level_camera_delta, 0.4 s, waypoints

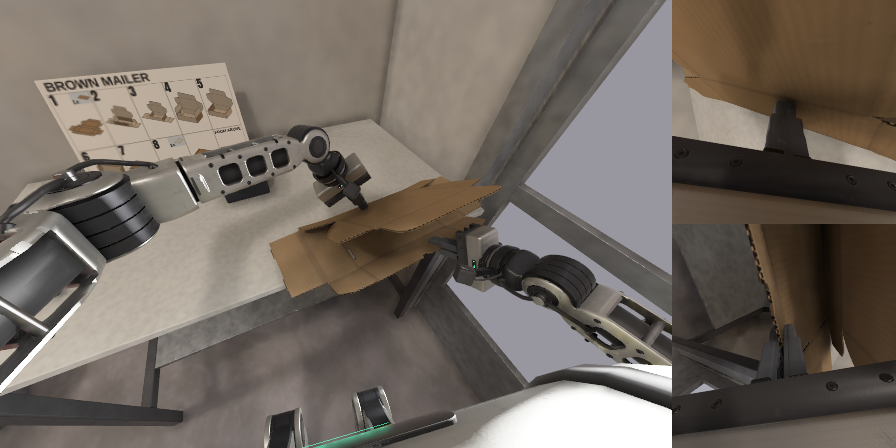R 223 399 303, -40 54 74, -26 -84 48, 3. L 64 370 402, 54 82 16, -80 57 -21, 0. Base. Head -12 48. Camera 1277, 0 74 67, 100 0 0

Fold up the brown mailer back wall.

R498507499514498507498 L518517494497495507500 B500500500 E502499
